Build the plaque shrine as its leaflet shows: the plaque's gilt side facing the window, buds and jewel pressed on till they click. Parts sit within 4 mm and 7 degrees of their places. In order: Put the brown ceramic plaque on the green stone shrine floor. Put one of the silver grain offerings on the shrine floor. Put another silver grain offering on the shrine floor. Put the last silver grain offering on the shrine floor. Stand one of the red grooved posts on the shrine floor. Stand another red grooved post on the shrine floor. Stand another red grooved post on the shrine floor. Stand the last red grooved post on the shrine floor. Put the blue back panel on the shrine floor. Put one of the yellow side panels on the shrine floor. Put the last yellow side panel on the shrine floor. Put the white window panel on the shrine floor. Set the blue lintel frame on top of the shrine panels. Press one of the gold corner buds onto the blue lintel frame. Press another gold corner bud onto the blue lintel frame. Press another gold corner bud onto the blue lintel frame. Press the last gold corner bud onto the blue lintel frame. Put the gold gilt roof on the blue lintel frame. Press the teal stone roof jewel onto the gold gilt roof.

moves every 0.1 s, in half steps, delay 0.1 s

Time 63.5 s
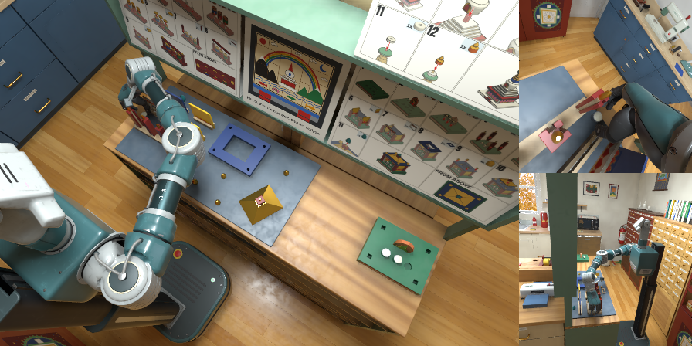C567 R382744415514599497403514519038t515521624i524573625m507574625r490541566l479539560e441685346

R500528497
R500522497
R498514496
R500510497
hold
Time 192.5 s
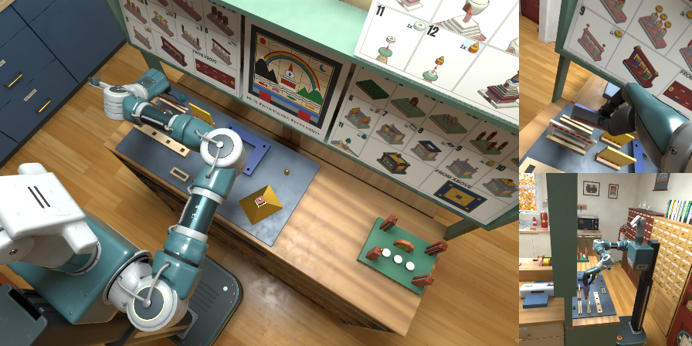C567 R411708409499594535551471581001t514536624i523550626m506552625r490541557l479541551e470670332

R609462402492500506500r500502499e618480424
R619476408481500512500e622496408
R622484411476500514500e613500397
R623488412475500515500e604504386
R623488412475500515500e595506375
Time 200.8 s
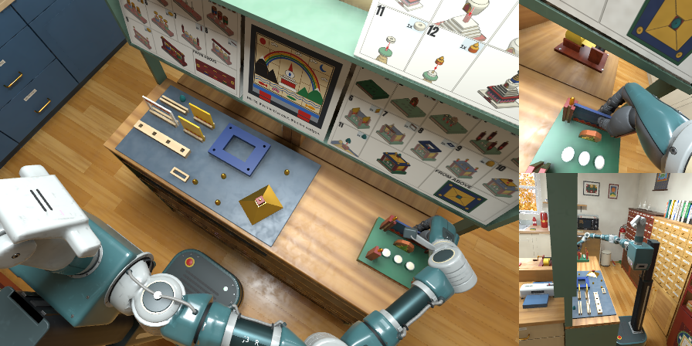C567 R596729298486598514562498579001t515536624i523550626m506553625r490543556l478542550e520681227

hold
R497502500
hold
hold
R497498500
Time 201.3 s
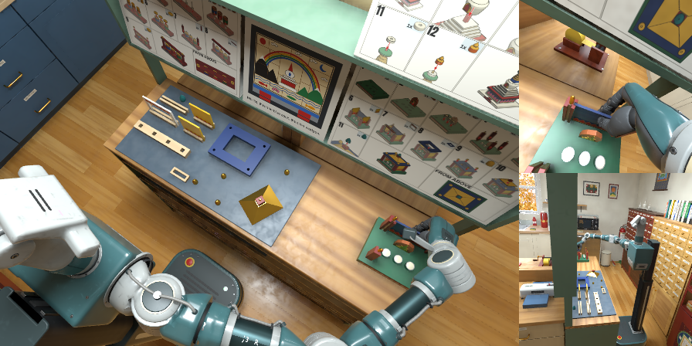C567 R596730298486598514562497579001t515536624i523550626m506553625r490543556l478542550e520681227

hold
Rt501512496i500500499
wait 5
Rt502511497i501501500
Rt501505499i500499500m500498500
R496502499t500499500i500501500m500501500
hold
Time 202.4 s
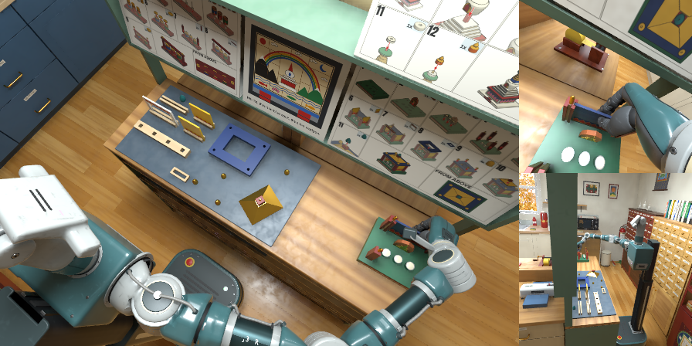C567 R596730298486598514562498579001t515536624i524551626m506553626r490543556l478542550e520681228

Rt500498499i500502500m500502499
Rt500499500i500504501m500503500
Rt500498500i501509502m500504500
Rt500492500i501519501m500510500r500499502l500500503
Rt501490500i500519499m500511500r500498506l500499503
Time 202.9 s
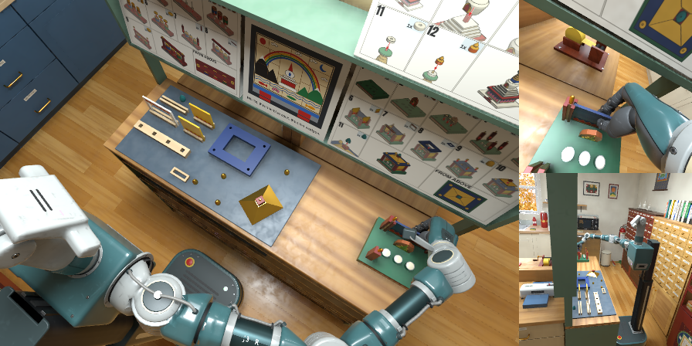C567 R596730298486598514562498579006t514532624i523551626m506556625r490543556l478542550e520681227

Rt501493500i500512498r500499505l501498506
Rt500499500r500497505l500499503
Rt500502500i501500500r500498504l501498503
Rl501499503
R496488499r500500502l501499503
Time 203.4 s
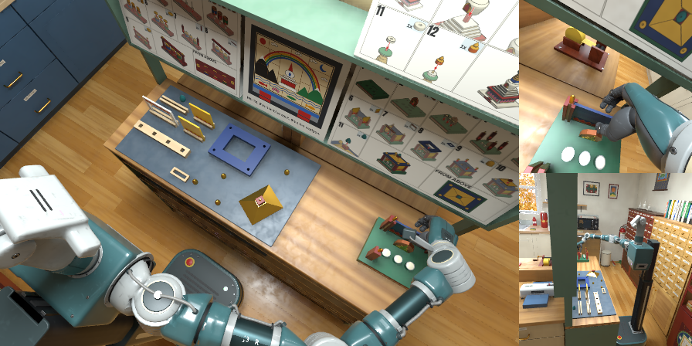C567 R596730298486598514562498579027t515525624i523568625m506567625r490539563l478540556e520681227

R496474499r500501502
R493462496
R488460492l500500501
R477456489
R464450488
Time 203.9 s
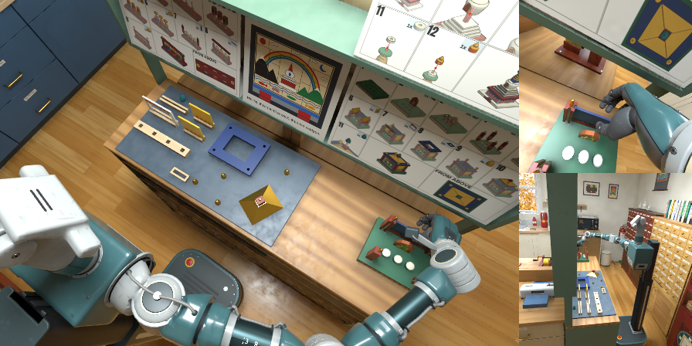C567 R595724298486598514562498579026t515526624i524568625m506567625r490540565l479539559e520680226

R442452498499500499500
R418462511497500497500
R396478529497498497500
R380494544496498496500
R370504554496498496500
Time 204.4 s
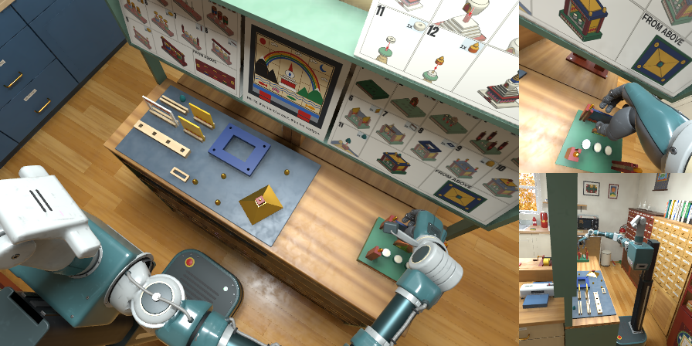C567 R579715299488598513562498579026t515526624i524568625m506567625r490540566l479539559e515676214

R367506557496498496500
R367506557496496496500
R367508557494496495500
R368508560494498495500
R369508561494498495500
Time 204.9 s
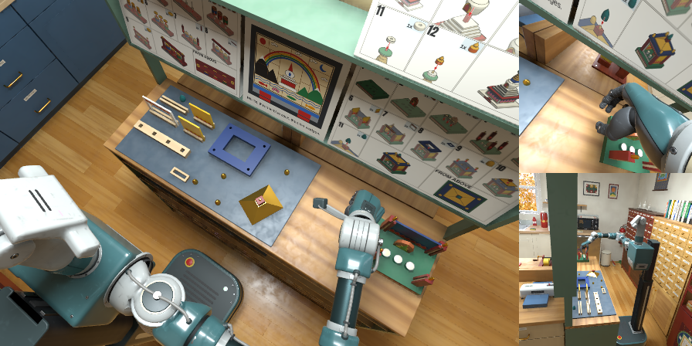C567 R546716312493599508560498580026t515526624i524568625m506567625r490540566l479539559e513675210

R371508565494498495500e532516557
R373508568493498493500e537516584
R376506573493496493500
R377508576493496493500
R380508579493498493500
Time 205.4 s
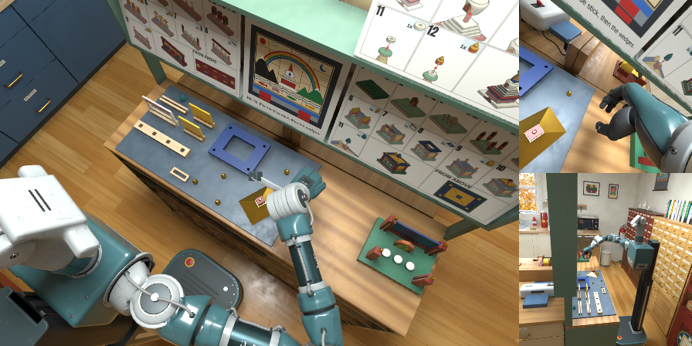C567 R514718329499600502558498581026t515526624i524568625m506567625r490540566l479539559e521679228

R382508582493498493500e515522659
R387508586494498492500e498512668
R387508589494498492500
R390506591494496492500
R394506595493496493500
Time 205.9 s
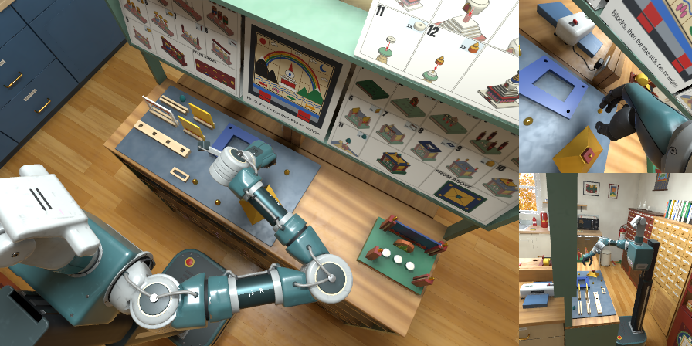C567 R485721350506600497557499582026t515526624i524568625m506567625r490540566l479539559e522684270

R396508597493498493500e436498648
R397508598496498493500
R399508600496498493500
R401508599497498494500
R406508595497498494500
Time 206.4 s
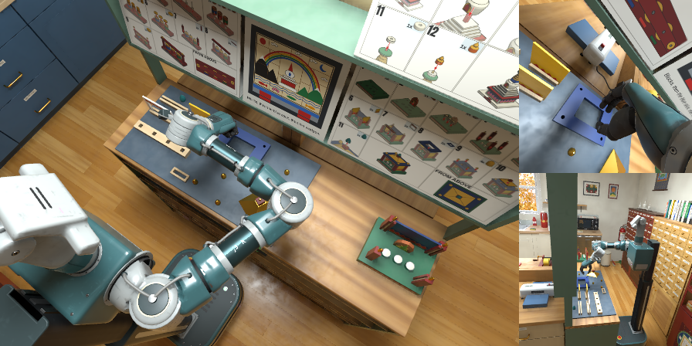C567 R459723376513599491555500583026t515526624i524568625m506567625r490540566l479539559e504684308

R412506588497498494500e402492581
R426508579498498496500e413484564
R443510573500498497500e429470546
R465512561501498499500e443476534
R483510547e461488521
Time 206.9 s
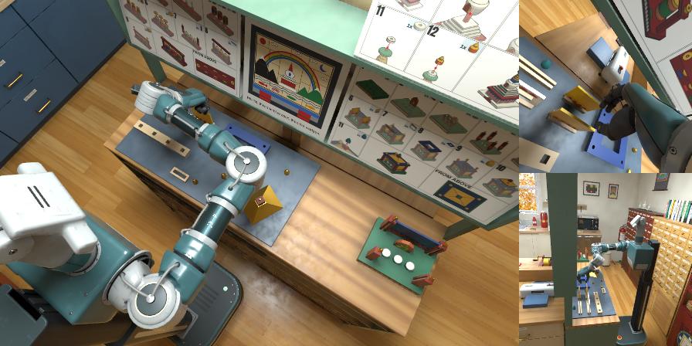C567 R438725398517598488554501584026t515526624i524568625m506567625r490540566l479539559e479681328

R497510533
R505510521
R505510513
R503508506
R501506501
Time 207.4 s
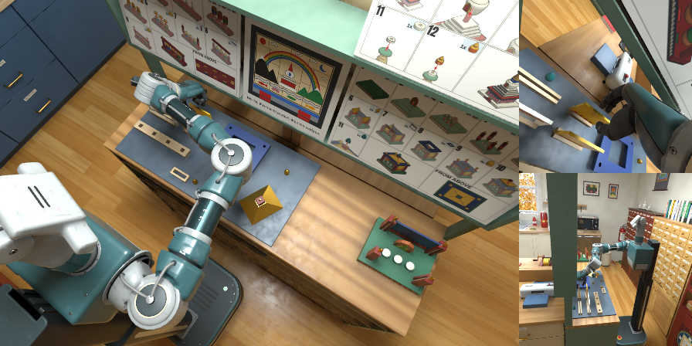C567 R436728406517598488554500584026t515526624i524568625m506567625r490540566l479539559e473680331

hold
hold
R499500499
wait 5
R503500497
hold
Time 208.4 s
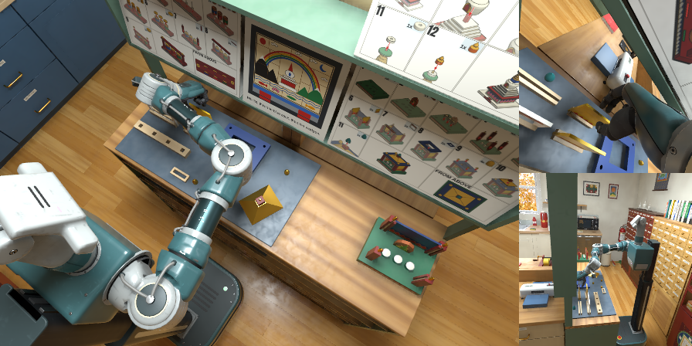C567 R437729407517598489554500584026t515526624i524568625m506567625r490540566l479539559e473681331

hold
hold
R500510500
R501520501
R503522500
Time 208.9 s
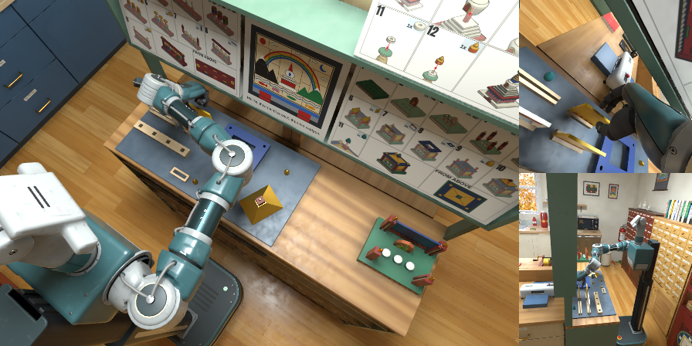C567 R437731407517598489554500584026t515526624i524568625m506567625r490540566l479539559e474681331

R501518499
R499512499
R499508499
hold
hold
